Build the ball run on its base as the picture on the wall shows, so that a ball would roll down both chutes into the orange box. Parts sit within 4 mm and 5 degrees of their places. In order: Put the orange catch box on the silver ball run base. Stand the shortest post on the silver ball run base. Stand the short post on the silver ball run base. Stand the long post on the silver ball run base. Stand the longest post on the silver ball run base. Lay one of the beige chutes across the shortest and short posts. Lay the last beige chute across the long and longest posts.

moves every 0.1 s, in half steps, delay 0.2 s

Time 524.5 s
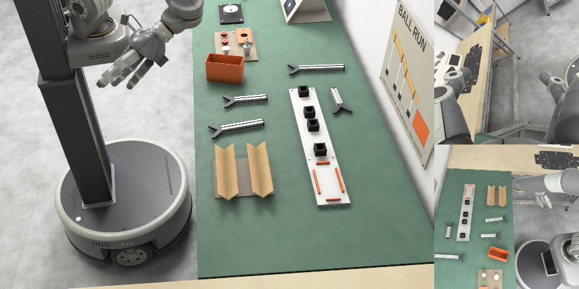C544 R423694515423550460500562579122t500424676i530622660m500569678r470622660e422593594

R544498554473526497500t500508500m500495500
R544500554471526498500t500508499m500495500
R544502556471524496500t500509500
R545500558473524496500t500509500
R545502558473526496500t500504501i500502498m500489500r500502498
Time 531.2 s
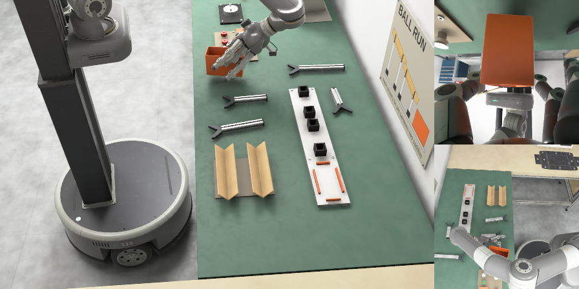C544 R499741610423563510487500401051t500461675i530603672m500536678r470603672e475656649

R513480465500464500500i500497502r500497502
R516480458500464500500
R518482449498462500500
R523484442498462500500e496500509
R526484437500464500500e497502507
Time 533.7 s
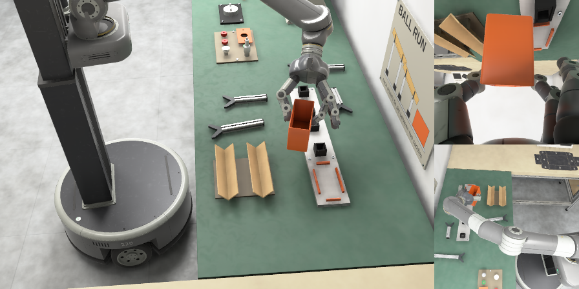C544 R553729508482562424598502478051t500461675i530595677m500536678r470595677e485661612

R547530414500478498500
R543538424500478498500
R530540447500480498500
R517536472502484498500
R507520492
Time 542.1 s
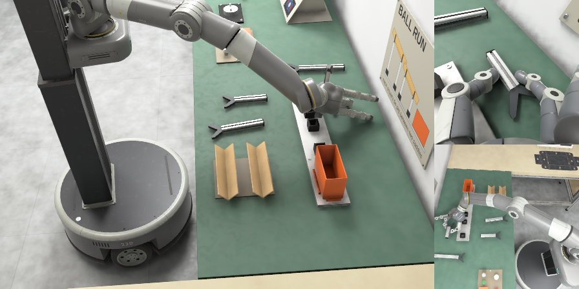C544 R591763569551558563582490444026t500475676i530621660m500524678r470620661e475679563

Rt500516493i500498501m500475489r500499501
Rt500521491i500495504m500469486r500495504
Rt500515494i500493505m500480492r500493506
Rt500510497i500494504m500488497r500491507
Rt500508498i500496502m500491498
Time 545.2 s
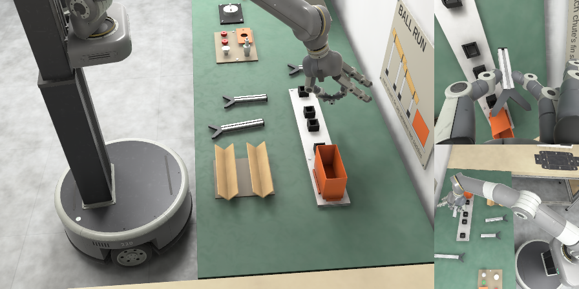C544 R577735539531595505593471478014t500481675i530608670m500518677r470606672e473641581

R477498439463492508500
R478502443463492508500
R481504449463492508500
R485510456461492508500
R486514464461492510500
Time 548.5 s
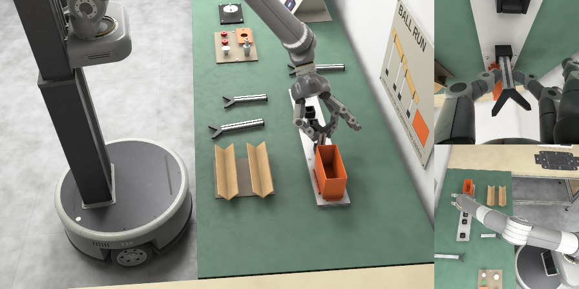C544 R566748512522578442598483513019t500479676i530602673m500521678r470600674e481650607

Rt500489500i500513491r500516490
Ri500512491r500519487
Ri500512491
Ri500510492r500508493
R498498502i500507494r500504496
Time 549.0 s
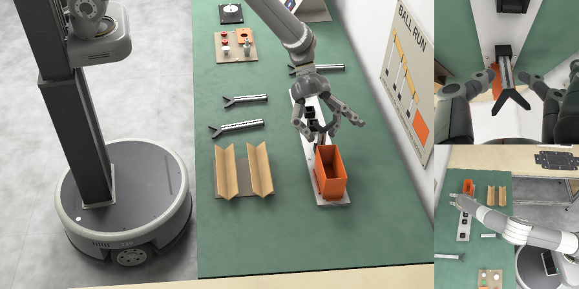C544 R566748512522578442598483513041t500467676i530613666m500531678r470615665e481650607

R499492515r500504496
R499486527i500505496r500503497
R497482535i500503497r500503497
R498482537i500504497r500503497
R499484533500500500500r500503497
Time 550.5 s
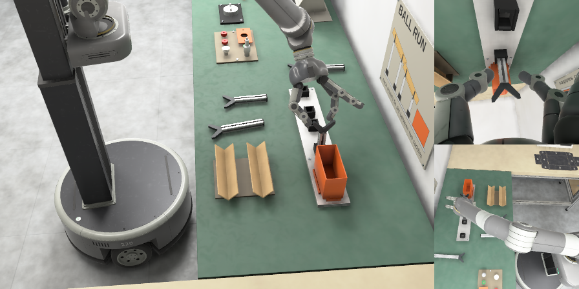C544 R566741523522578442598483513043t500465676i530624658m500532678r470619662e479643615

R500458500e500458500
R500466500e502464500
R500482500
hold
hold
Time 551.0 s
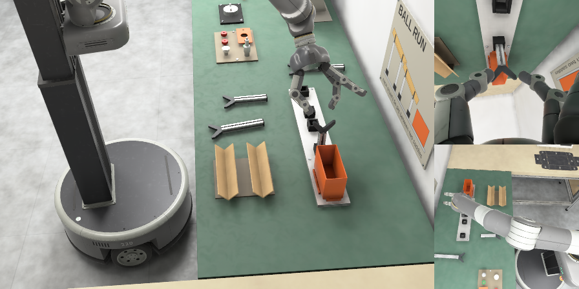C544 R566729523522578442598483513043t500465676i530624658m500532678r470619662e479632615

hold
hold
R493498504500492500500t500497500m500503500
R486496509498484498500t500496500m500504500
R477492517498476498500
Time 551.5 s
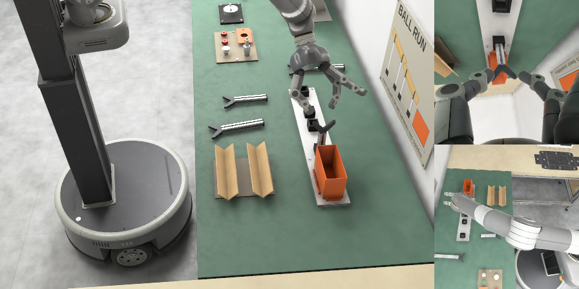C544 R566730523522578442597483514044t500465676i530624658m500532678r470619662e479632615

R470492525498468498500
R468490525497464496500
R467492527497464496500
R467492529498464498500
R468494533500464498500
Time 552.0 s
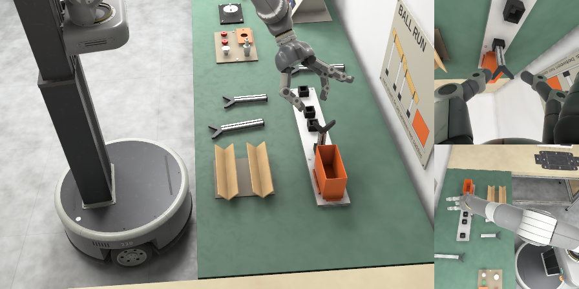C544 R559727529540576448589481541051t500462676i530624658m500536678r470619662e471618615

R466496534500464498500
R464496534497464496500
R463496538497464496500
R460498541499464496500
R458500542499464496500
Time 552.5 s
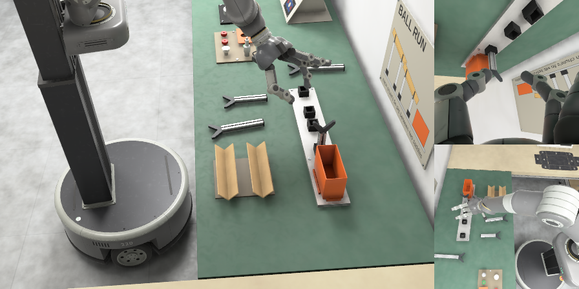C544 R550726539557573463569481570051t500462676i530624658m500536678r470619662e459603605

R454504544499464496500
R449506549499464496500
R444508553499464496500
R438512554499464496500
R432518555497462495500
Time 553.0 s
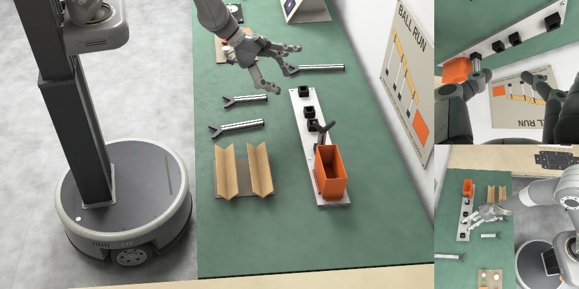C544 R537726552570570483541481589051t500462676i530624658m500536678r470619662e448594594

R424522555497464495500
R417530552497468495500
R416540546496472493500
R416550540496474493500
R427562532494478493500
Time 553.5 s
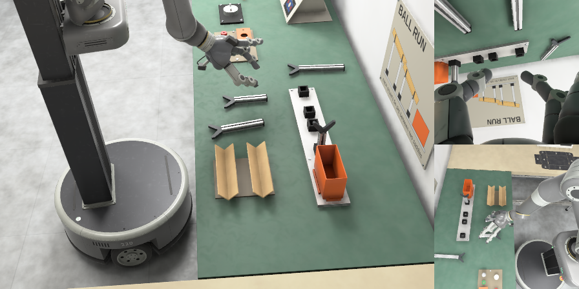C544 R517732568575565504509484598051t500462676i530624658m500536678r470619662e443592589

R439570523492484493500
R462564512494490493500
R483548506497494495500
R494526499498498498500
hold
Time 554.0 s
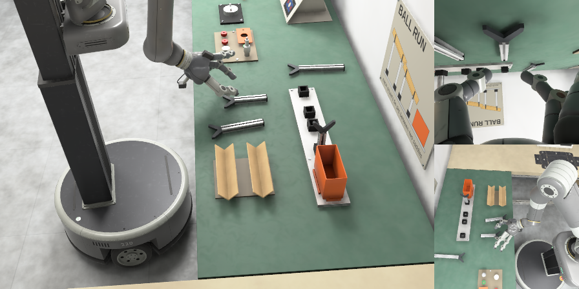C544 R501748575578561512492490599051t500462676i530624658m500536678r470619662e455606577

hold
R511516502t500504500m500496500
R521532502t500505500
R525540503t500505500m500496500
R523538503t500505500m500496500
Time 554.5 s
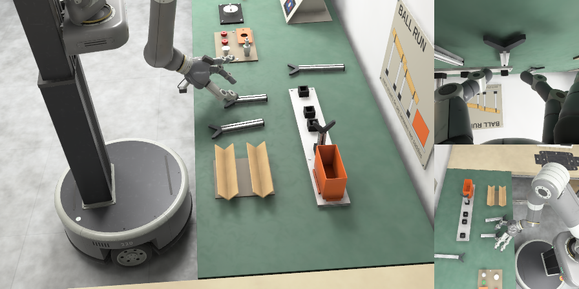C544 R503752575579561512492490599048t500463676i530624658m500534678r470619662e458611575

R519532502t500505500m500496500
R516526501t500505500m500496500
R512522500t500505500m500496500
R508516500t500505500m500496500
R504508501t500505500m500496500
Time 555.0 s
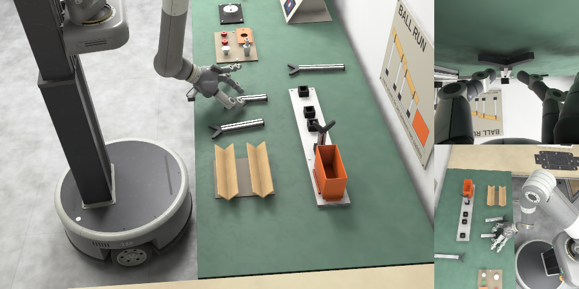C544 R508761576579561512492490599035t500470676i530624658m500528678r470619662e465621574

Rt500505500m500496500
Rt500505500m500496500
Rt500505500m500496500
Rt500505500m500496500
Rt500505500m500496500
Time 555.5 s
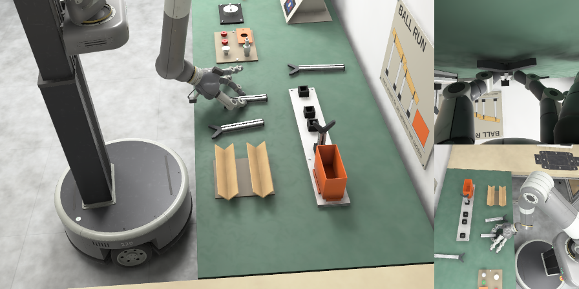C544 R509763576579561512492491599022t500477676i530624658m500522678r470619662e466623573

Rt500499500m500499500
Rt500507497i500499501m500488496r500504496
Rt500515493i500496504m500476489r500501499
Rt500517493i500491507m500476489r500496503
Rt500510496i500491507m500485494r500493505
Rt500509497i500492506m500487495r500494504
R500496500i500492505
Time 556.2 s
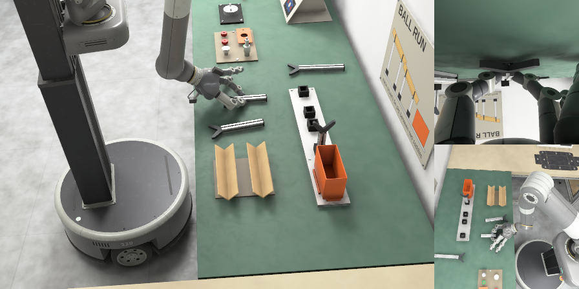C544 R509763576579561512492490599014t500481675i530617663m500518677r470613666e466623573

R500476500i500492505r500501499
R502456500498498500500t500511496i500492505m500484494
R502450500493486506500t500509497i500492505m500487495
R504454499488476511500i500492505
R508458498484470513500t500511496i500494503m500484494r500505497
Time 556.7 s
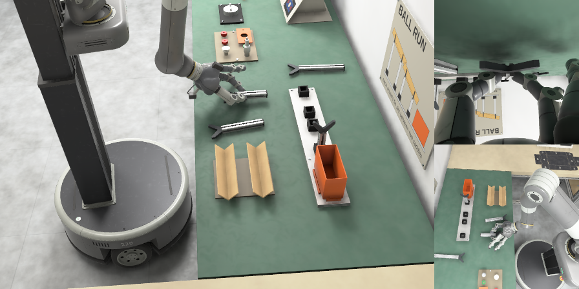C544 R509757576578561513490491599014t500480675i530606671m500518677r470603673e464618575

R510464500482470514500t500514495m500480492
R514470499482470514500t500516493i500498501m500477490
R516472497482468512500t500518492i500497501m500474488
R518472496480470512500t500520491m500471486
R520472496480470512500t500520491m500469485
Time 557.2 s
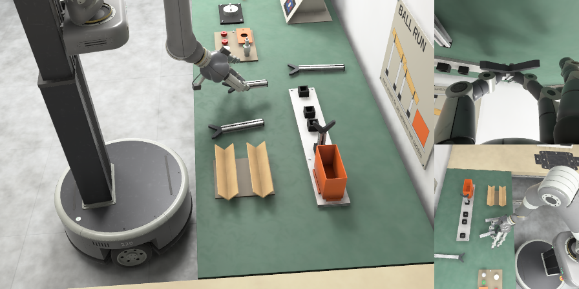C544 R511747576565573523463504593014t500481675i530598675m500518677r470607671e456603587

R523472495480470512500i500499500
R527474492478472511500
R531474490478472511500
R531476490478472511500
R534476487478472511500
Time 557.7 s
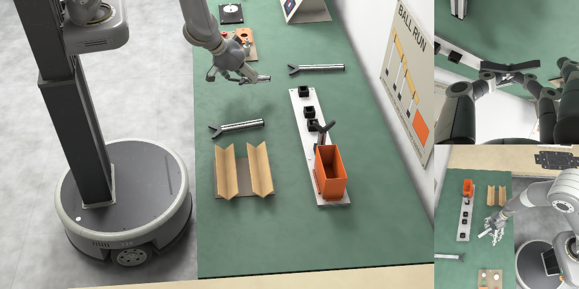C544 R517740574550584524437516576013t500481675i530595676m500518677r470608671e451597596

R538478484476472511500
R541480479475474509500
R544482476473476510500
R547482472473476510500
R553482469471476510500
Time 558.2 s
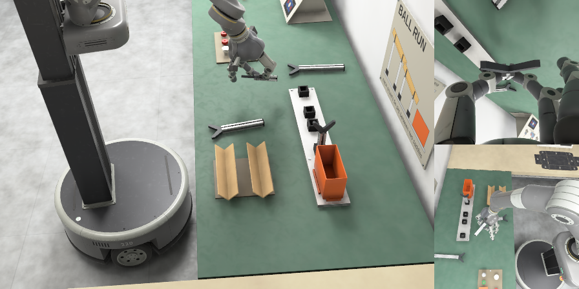C544 R527734569535592515418523553013t500481675i530595676m500518677r470608671e453597605

R556486464471478510500
R560488463469480509500
R561490459467482509500
R560492457468484511500
R560494457468486513500
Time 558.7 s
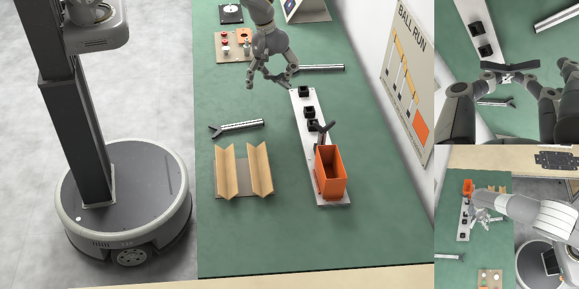C544 R542730559525597496407525526013t500481675i530595676m500518677r470608671e462606614

R560498457466490513500
R555502460466492513500
R549504463466492513500
R544508466464496516500
R537512474465498518500
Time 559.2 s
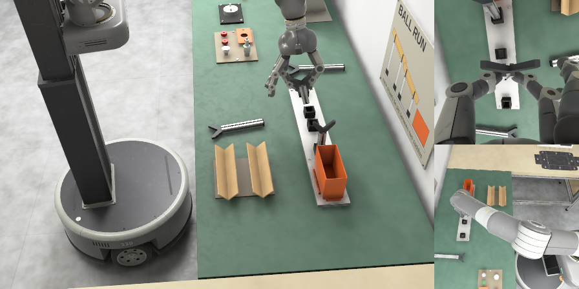C544 R558729546514594469402517508013t500481675i530595676m500518677r470608671e474624623

R529516482467498519500
R519516486471500518500
R511512494479500515500
R506510499484500510500
R500504500491500504500
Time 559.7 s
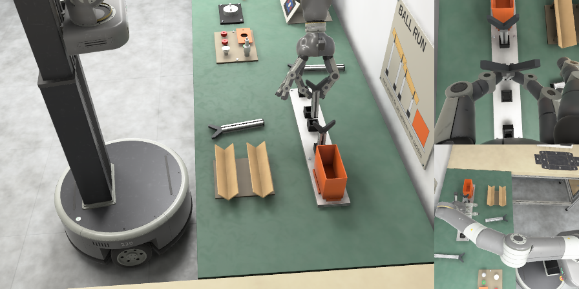C544 R566732540499582443400501504013t500481675i530595676m500518677r470608671e483648627

hold
R500500500500500500500
hold
hold
R500510500502500502500
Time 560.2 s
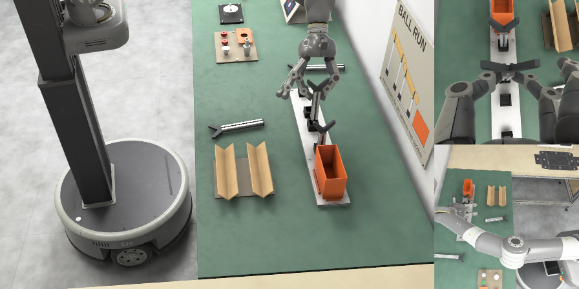C544 R566733540496579438400498504013t500481675i530595676m500518677r470608671e484653627

R500522500
R502528498
R500526498500498500500
R500524500
R500524500
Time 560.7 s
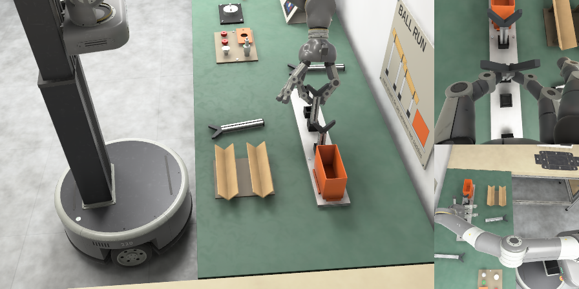C544 R566738540495579439400497504013t500481675i530595676m500518677r470608671e485656626

R500520500
R500514500
hold
hold
Rt500515494m500476490
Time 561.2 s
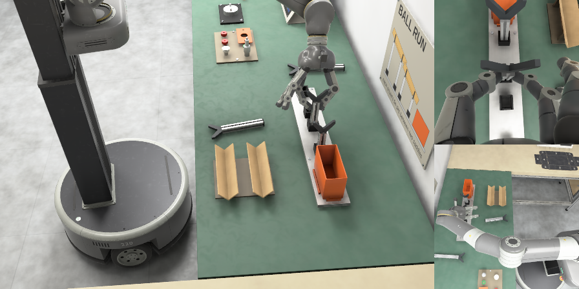C544 R566743540496579439400497503013t500481675i530595676m500518677r470608671e485659626

Rt500505498m500491497
Rt500499500m500501500
R500500500t500498500m500502500
Rt500497500m500503500
Rt500496500m500503500
Rt500487500i500514493m500511500r500508494
Ri500517491r500507495
Ri500516490r500512490
Rt500495501i500516489
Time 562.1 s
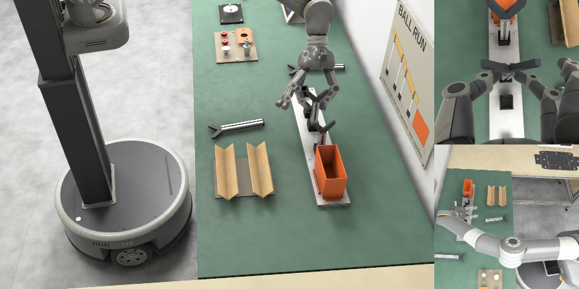C544 R566743540496579439400497503027t500475675i530598675m500525677r470609670e485659626

R498498502t500495501i500512491m500504501r500509493
R498490521t500495500i500509493m500505500r500508493
R498480539502502500500t500496500m500504500r500508493
R496470548507506494500m500502500r500505496
R491466545514512489500i500501499r500505496
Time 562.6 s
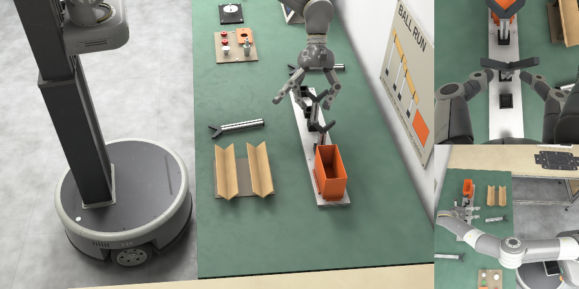C544 R566742541496579439400497503047t500464676i530622659m500535678r470618663e485658628

R483472524519518486500r500505496
R477482505523520483500e488438484
R468488494527520482500
R460488494527520482500
R453490498525522483500
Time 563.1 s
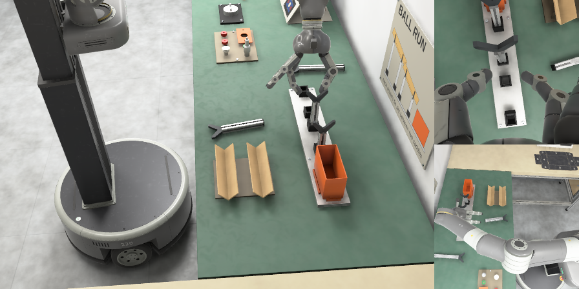C544 R563735550499587451401507515051t500462676i530624657m500537678r470624658e481645631

R447494499525522483500
R440494494526520480500
R435494493526520480500
R433496494525520483500
R434500495525520483500
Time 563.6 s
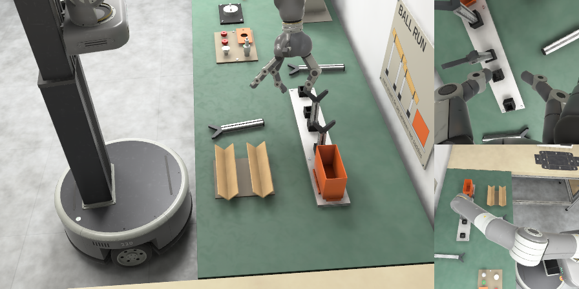C544 R549733550508596473409519537051t500462676i530625657m500537678r470625657e474626627

R431502492525522483500
R429504492527522482500
R430506490527520482500
R432508488525520483500
R432510488527520482500
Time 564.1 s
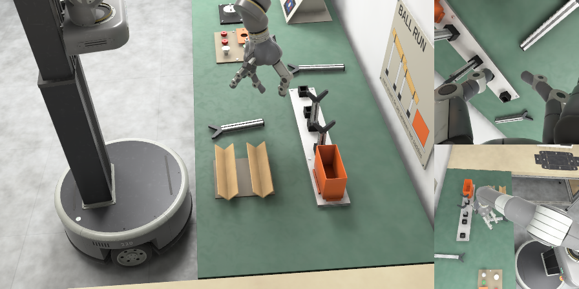C544 R531733548523597492423523560051t500462676i530625657m500537678r470625657e464608615

R432512488526520480500
R436514485526520480500
R437516484526520480500
R441518484525520481500
R445520483525520481500
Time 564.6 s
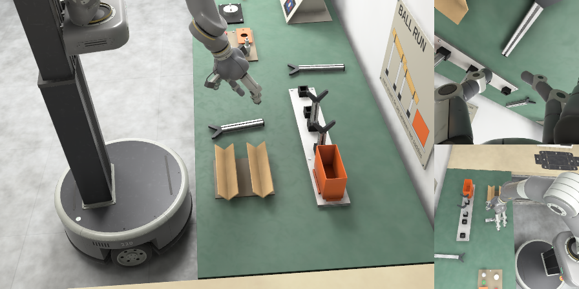C544 R513736545541591509441519579051t500462676i530625657m500537678r470625657e453598596

R450522484526520480500
R456526485526518480500
R460528486525518481500
R467528487525520481500
R474530491525520481500
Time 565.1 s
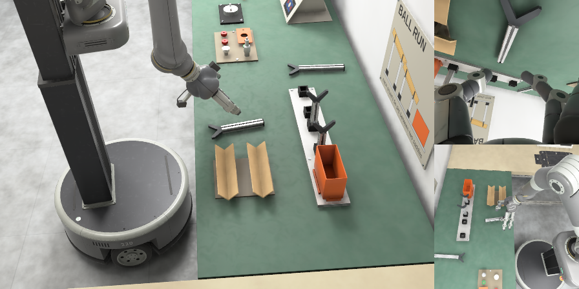C544 R500741542557580518459509591051t500462676i530625657m500537678r470625657e448601576

R480530494523518483500
R487524497519514486500
R493516497512510489500
R498508498505506495500
R500504500502502498500
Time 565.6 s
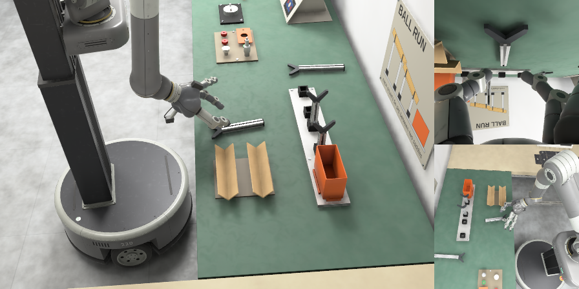C544 R493749539574563522478492597051t500462676i530625657m500537678r470625657e446612557

hold
hold
R509516504t500504500m500496500
R520532506t500505500m500495500
R524540507t500505500m500495500
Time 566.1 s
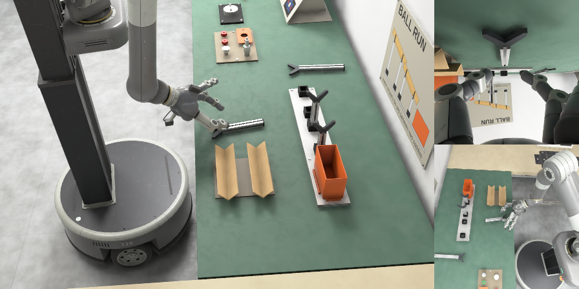C544 R493750539577560522480491598051t500462676i530625657m500537678r470625657e445614554

R524538505t500505500m500495500
R519534504t500505500m500495500
R517526503500500500500t500505500m500495500
R511520502t500505500m500495500
R509516502t500505500m500496500
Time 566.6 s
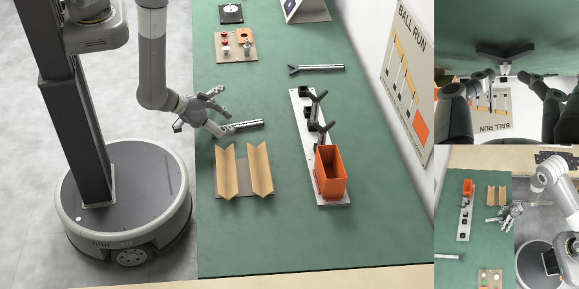C544 R498760540577560522480491597037t500468676i530625657m500529678r470625657e450623551

Rt500505500m500496500
Rt500505500m500496500
Rt500505500m500496500
Rt500505500m500496500
Rt500505500m500496500
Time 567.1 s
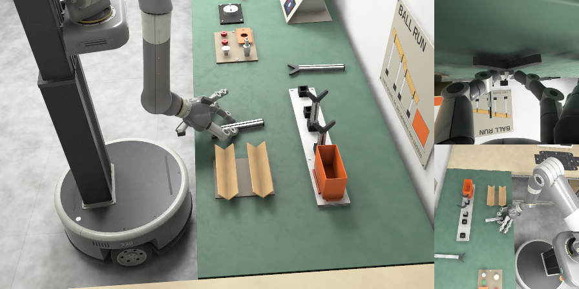C544 R500763541577560522480491597024t500475676i530625657m500523678r470625657e452626550

Rt500505500m500495500
Rt500504499i500499501m500494498r500499501
Rt500512495i500495505m500481492r500495505
Rt500519491i500493506m500471485r500493506
Rt500513494i500492507m500479491r500492507
Rt500508497i500490507m500486495r500490508
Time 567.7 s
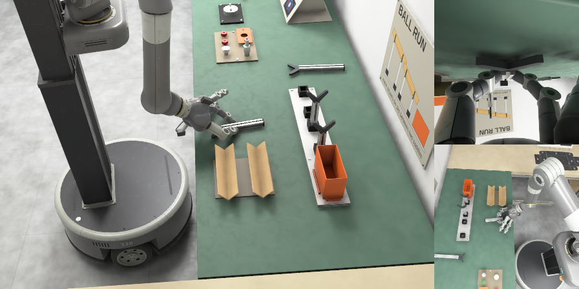C544 R500763541577560522480491597015t500480676i530624658m500518678r470624658e452626550

R500500500i500493505r500493505
R500496500i500494504r500494504
R500478500t500511496i500492505m500482493
R500458500498498502500t500513495m500479491r500496502
R504444501489492508500t500509497i500494504m500486495r500495503
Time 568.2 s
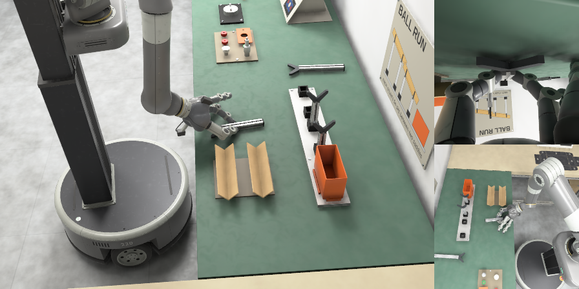C544 R500763541577560522480490597015t500480675i530611668m500518678r470610669e452625551

R509438502482486514500t500510496i500494503m500484494r500494503
R516442507479482517500t500512495i500496502m500481492r500495503
R520448510475480519500t500514494m500477490r500496502
R527454513475478519500t500516493i500497501m500474488r500496502
R534454515475478519500t500518492m500471486
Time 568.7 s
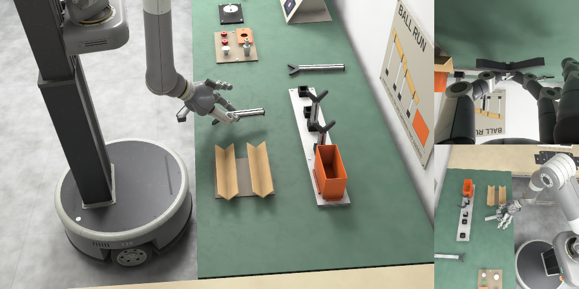C544 R502749541569569521471499596014t500480675i530601674m500518678r470602673e450610565

R540458516475480519500t500520491i500497501m500468484r500497501
R543462520475480519500i500497501
R547466519474480520500i500497501r500497501
R551468518474480520500m500469484r500497501
R555468519475480519500
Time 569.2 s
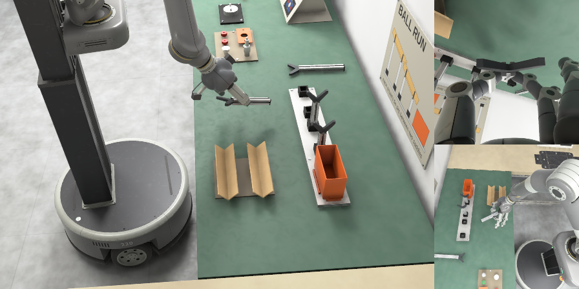C544 R511737546551584516451513586013t500481675i530596676m500518677r470597675e450598586

R557472519475480519500
R559476516474480520500
R561478516474480520500
R563482516474480520500
R564484515473480518500
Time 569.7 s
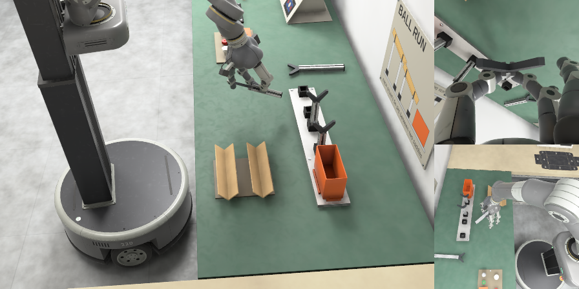C544 R525730550533594503433521571013t500481675i530594676m500518677r470594676e455599605

R564488513475480517500
R562490512475480519500
R561492510474480520500
R559494510473480518500
R555498509475480517500
